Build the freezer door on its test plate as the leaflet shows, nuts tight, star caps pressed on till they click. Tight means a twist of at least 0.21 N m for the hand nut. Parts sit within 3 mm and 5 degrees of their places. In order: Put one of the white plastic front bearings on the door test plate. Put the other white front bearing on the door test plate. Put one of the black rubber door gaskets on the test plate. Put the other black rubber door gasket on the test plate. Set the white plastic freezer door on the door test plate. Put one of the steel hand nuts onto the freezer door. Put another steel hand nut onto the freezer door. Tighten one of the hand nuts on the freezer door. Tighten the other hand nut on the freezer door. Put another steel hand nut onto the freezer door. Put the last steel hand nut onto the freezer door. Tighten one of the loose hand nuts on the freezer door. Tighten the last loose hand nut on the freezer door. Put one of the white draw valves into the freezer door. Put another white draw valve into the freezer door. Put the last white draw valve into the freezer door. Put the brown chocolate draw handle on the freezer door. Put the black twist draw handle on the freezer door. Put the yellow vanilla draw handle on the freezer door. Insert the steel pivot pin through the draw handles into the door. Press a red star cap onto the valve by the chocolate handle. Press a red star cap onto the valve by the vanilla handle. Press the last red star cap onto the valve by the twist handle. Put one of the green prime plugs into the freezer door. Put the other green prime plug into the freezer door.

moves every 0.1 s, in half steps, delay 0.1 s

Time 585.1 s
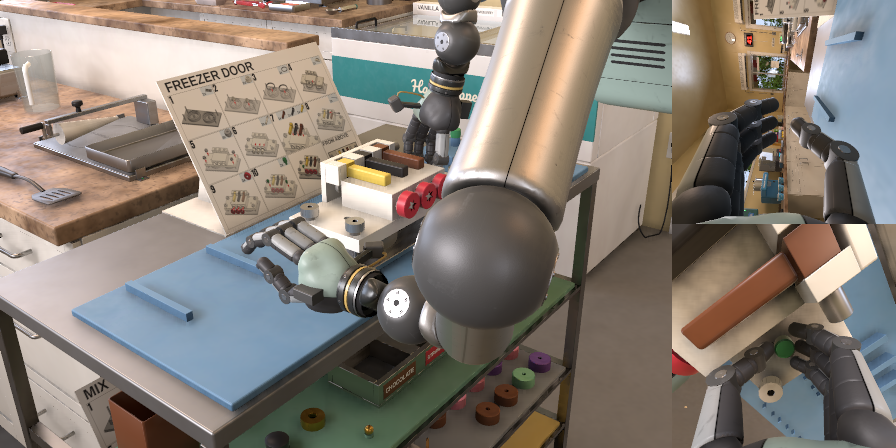C525 R537620565478597506471488595023t500480645i523515645m500520647r477514645e604512599 L473611465425500566500600500014t500517645i523485647m500485647r477485647e524562363

hold
Rt500497500i500504501m500502500r500505501
Ri500504501r500504501
R502486500r500504501
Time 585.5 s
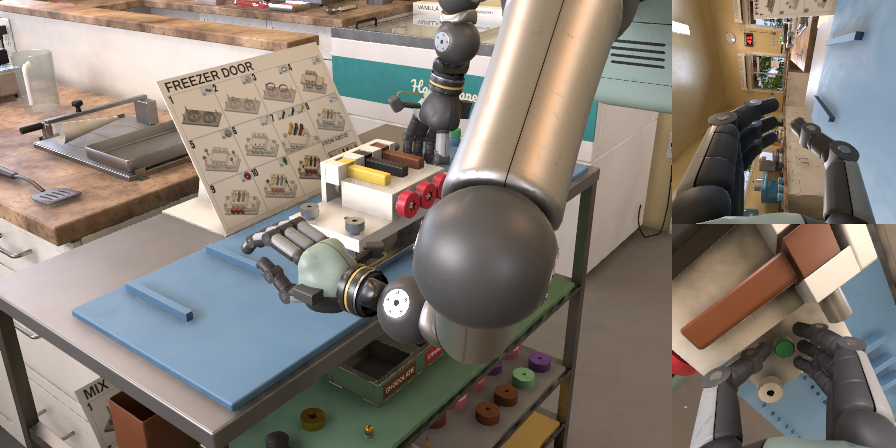C525 R537620565478597506471488595030t500476644i523519646m500523647r477519646e604512599 L473610465425500566500600500014t500517645i523485647m500485647r477485647e524562363

R504464499i500503501e502470498
R505446503500502500500t500498500i500504500m500502499r500504500e510458500
R509436514500506500500i500503500
R517452543498516498500m500502500
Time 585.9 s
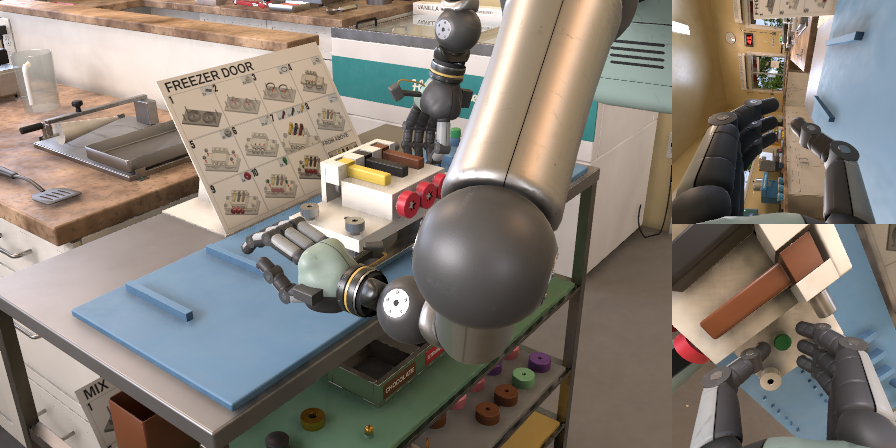C525 R537611566478597506472488595031t500475645i523523646m500524646r477523646e607504599 L473610465425500566500600500014t500517645i523485647m500485647r477485647e524562363

R526484586497530493500
R532508612497540493500
R537516619497544493500
R537516615497544493500
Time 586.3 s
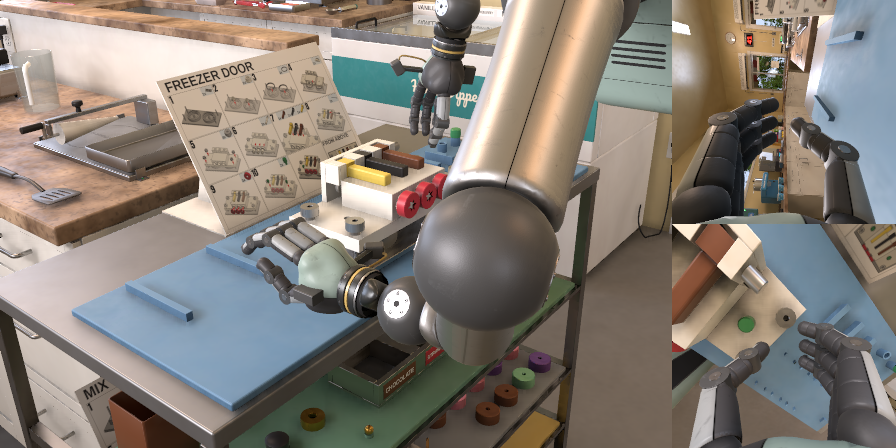C525 R543608585484598509495490599034t500474645i523524646m500525647r477524646e617505602 L473611465425500566500600500014t500517645i523485647m500485647r477485647e524562363

R537514617498546491500
R536514615500546492500
R534514614499544494500
R535516619497544493500e492512500
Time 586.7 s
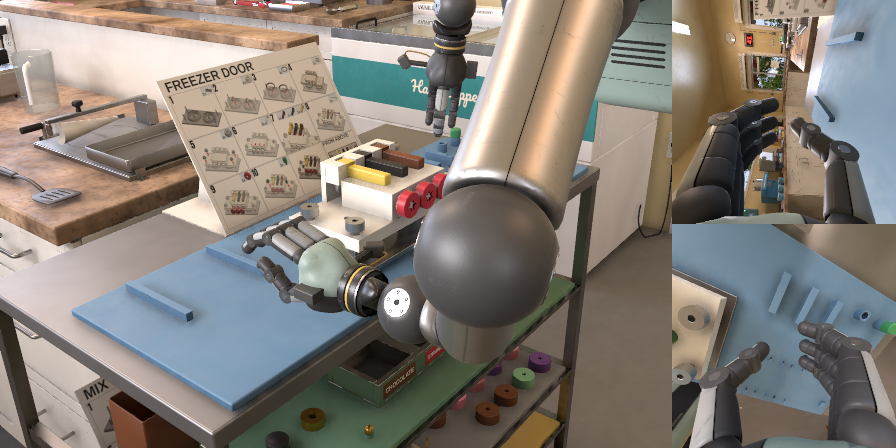C525 R550612608492599511525491596034t500474645i523524646m500525647r477524646e621507603 L473610465425500566500600500014t500517645i523485647m500485647r477485647e524562363

R535516619497544493500
R534514621499544494500
R537514617500544492500
R535512608500542492500
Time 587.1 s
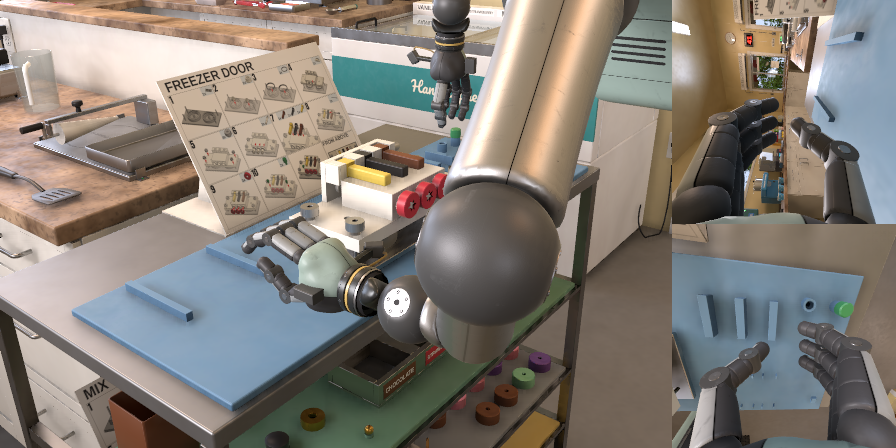C525 R559616637502600509559491580034t500474645i523524646m500525647r477524646e615512602 L473610465425500566500600500014t500517645i523485647m500485647r477485647e524561363

R530510593501538494500
R521512568501526496500
R514518538500514498500
R509520516502508498500
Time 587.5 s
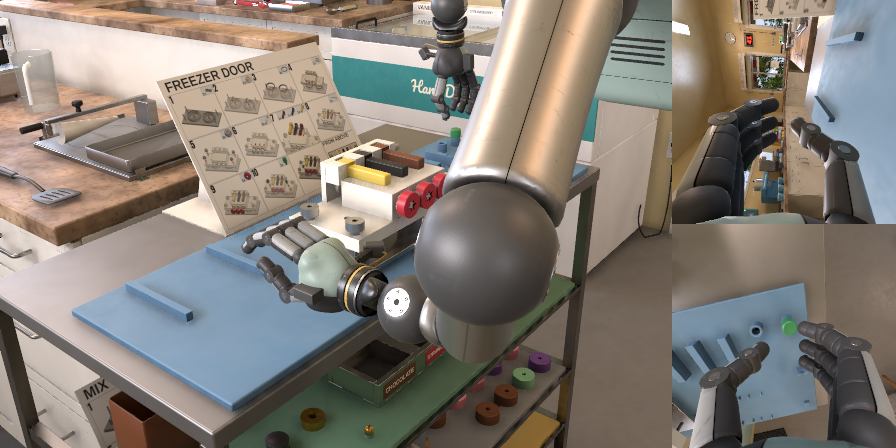C525 R564619655508599506575490565034t500474645i523524646m500525647r477524646e605519599 L473610465425500566500600500014t500517645i523485647m500485647r477485647e524561363

R507516506
R504508501
hold
R501500496
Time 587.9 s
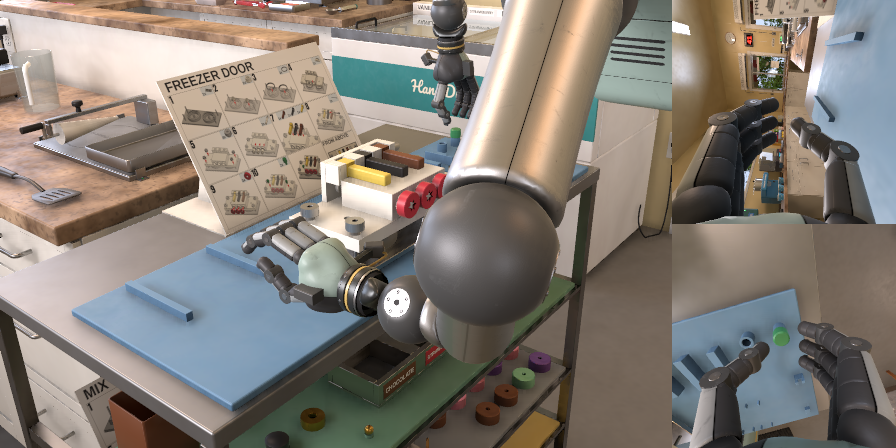C525 R565622657509599507578488562034t500474645i523524646m500525647r477524646e601523597 L473610465425500566500600500014t500517645i523485647m500485647r477485647e524561363

hold
hold
hold
hold
R505496497
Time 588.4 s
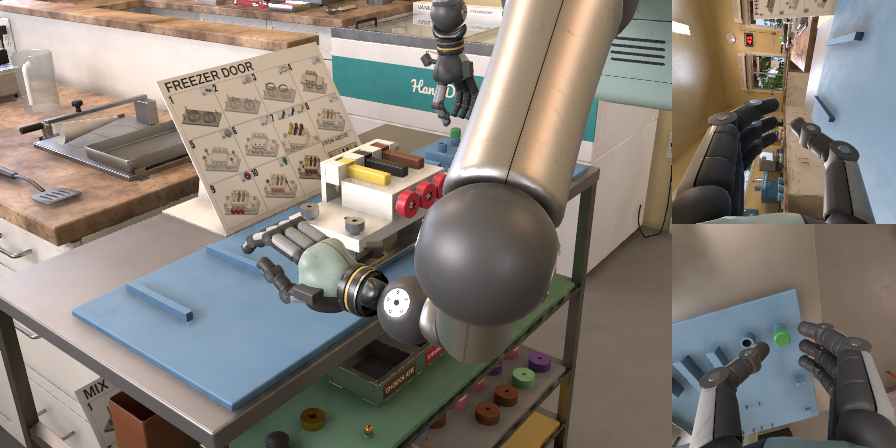C525 R565623657509599507577488562034t500474645i523524646m500525647r477524646e601523597 L473610465425500566500600500014t500517645i523485647m500485647r477485647e524561363

hold
R503498497
hold
hold
R505514495
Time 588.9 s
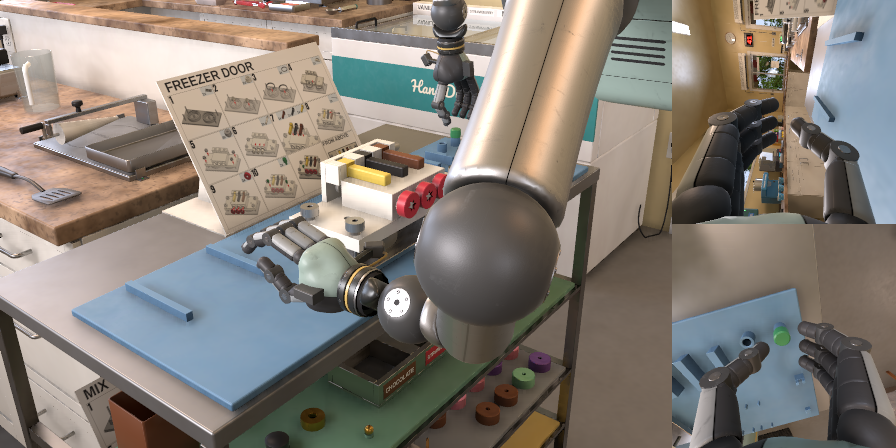C525 R565623657509599507577488562034t500474645i523524646m500525647r477524646e602523597 L473610465425500566500600500014t500517645i523485647m500485647r477485647e524561363

R508528494
R507530495
R504522499
R502516498
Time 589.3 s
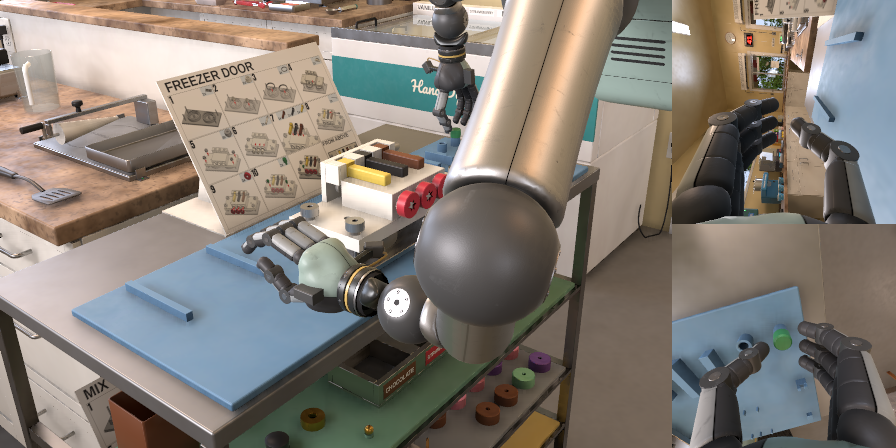C525 R566628656509599507577488562034t500474645i523524646m500525647r477524646e601527597 L473610465425500566500600500014t500517645i523485647m500485647r477485647e524561363

R501510496
R503504497
hold
hold
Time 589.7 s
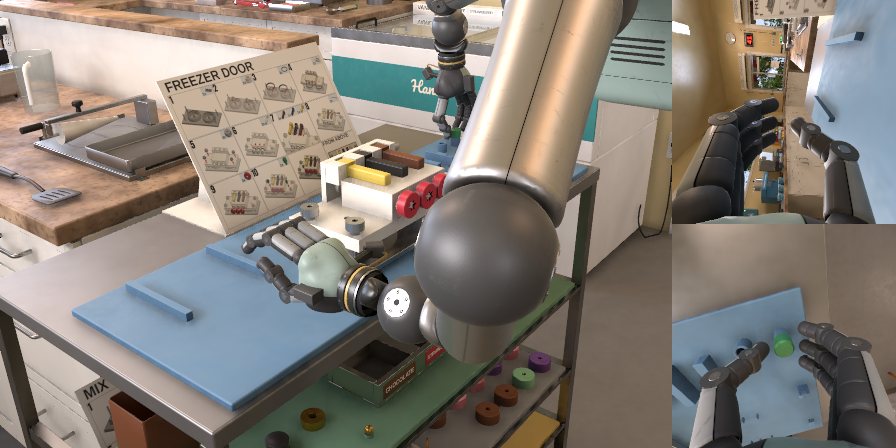C525 R566630656509599507577488562034t500474645i523524646m500525647r477524646e600528596 L473610465425500566500600500014t500517645i523485647m500485647r477485647e524561363

Rt500503500i500497500m500496500r500497500
Rt500504500i500496500m500495500r500496500
Rt500504500i500496500m500495500r500496500
Rt500504500i500496500m500495500r500496500
Rt500504500i500496500m500495500r500496500
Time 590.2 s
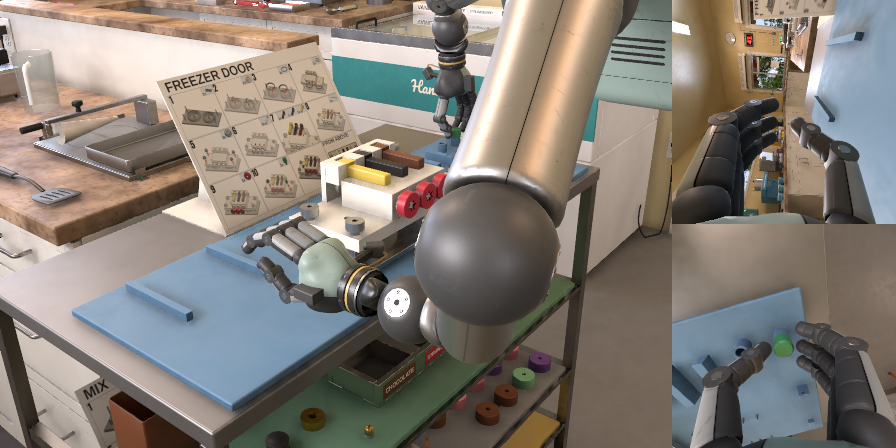C525 R566630656509599507577488562026t500477645i523521646m500521647r477521646e600528596 L473610465425500566500600500014t500517645i523485647m500485647r477485647e524561363

Rt500504500i500496500m500496500r500496500
Rt500500501i500501500m500499500r500501500
Rt500503499i500500499m500498499r500501500
Rt500506497i500499499m500496498r500499499
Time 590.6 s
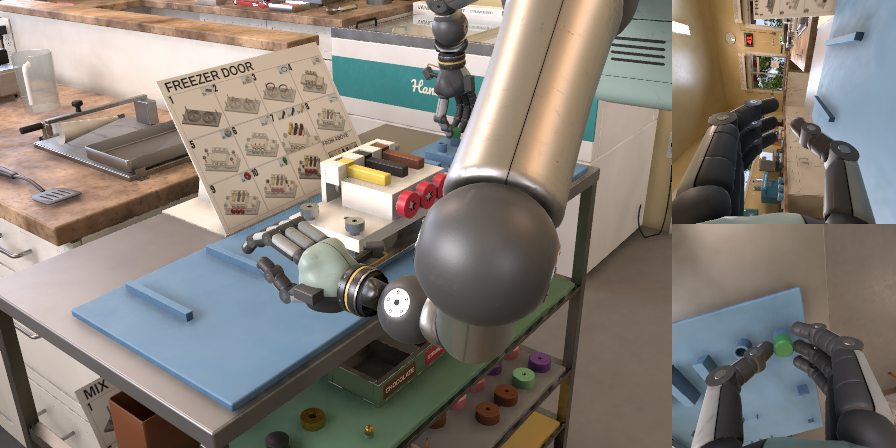C525 R566630656509599507577488562022t500479645i523518646m500518647r477519646e600528596 L473610465425500566500600500014t500517645i523485647m500485647r477485647e524561363

Rt500508497i500497499m500495498r500497499
hold
Ri500498500m500494498r500497500
Ri500498500m500493498
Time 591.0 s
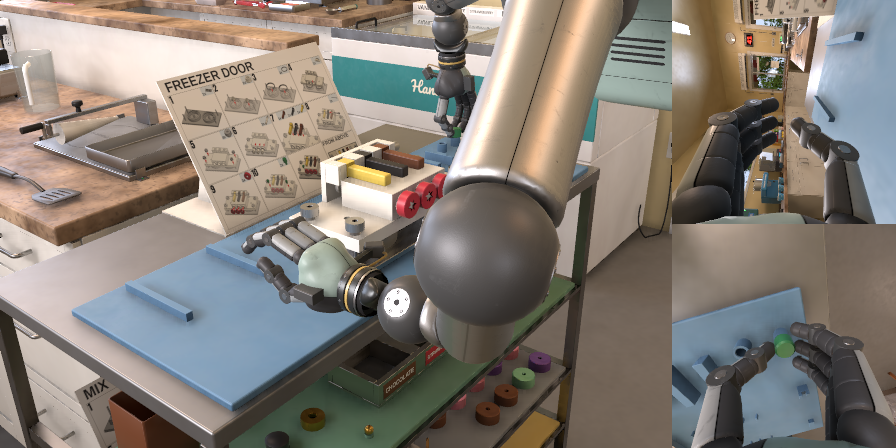C525 R566630656509599507577488562019t500482644i523516645m500519647r477515645e600528596 L473610465425500566500600500014t500517645i523485647m500485647r477485647e524561363

hold
Rm500492498
R502486498i500499500
R500466498
R500442498
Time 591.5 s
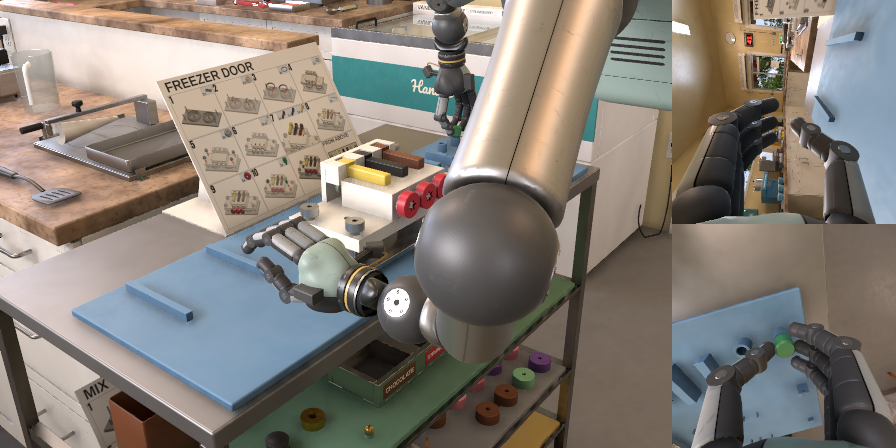C525 R565628656509599507577488562019t500482644i523514645m500519647r477514646e601527596 L473610465425500566500600500014t500517645i523485647m500485647r477485647e524561363

R503426497
R505410495
R505392495
R496388481500514502500
